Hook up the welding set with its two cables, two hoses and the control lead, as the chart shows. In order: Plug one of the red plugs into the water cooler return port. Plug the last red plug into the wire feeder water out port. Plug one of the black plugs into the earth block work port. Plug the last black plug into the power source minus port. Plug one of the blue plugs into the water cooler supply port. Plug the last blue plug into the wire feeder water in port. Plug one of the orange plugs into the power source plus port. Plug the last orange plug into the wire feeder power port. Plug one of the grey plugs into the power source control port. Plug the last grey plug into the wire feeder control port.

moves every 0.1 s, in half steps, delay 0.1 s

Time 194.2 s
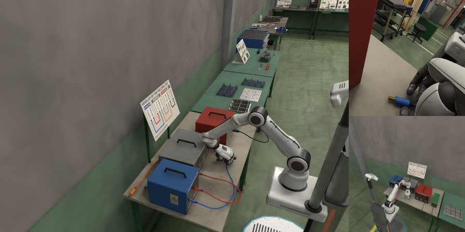C532 R590829614506599513598497478016t524540654i525593657m509562605r486557594l470556585e619699567

R503510499
R502508501
R503512499t500500501
R503498499i499500500
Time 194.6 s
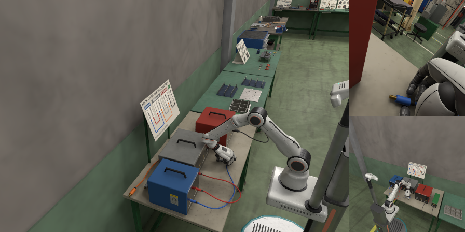C532 R590831614506599513598497478015t524540653i525593656m509562605r486557594l470556585e619700568

hold
Rt500500501
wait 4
R502502501t500502501i500498500
Rt500504500i500495500
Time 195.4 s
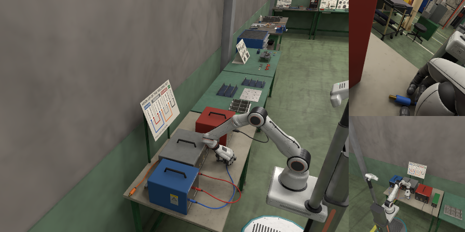C532 R590830614505599513598497478015t524541654i524593656m509562605r486557594l470556585e619699568

hold
Rt500503500i501495500
Ri501495500
Rt500502501
